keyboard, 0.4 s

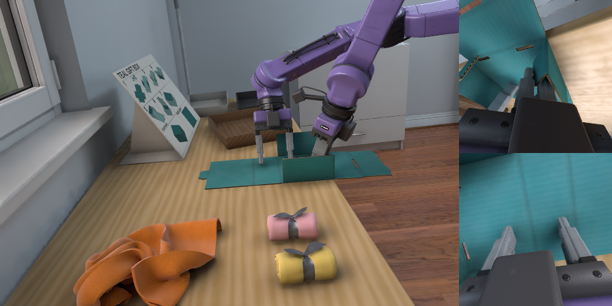R 80 373 917, -2 93 -38, -100 0 4, 65. L 170 343 821, -26 92 30, -59 9 -80, 10. Base. Camera 1172, -4 35 93, 99 11 0

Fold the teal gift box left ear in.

L> x1
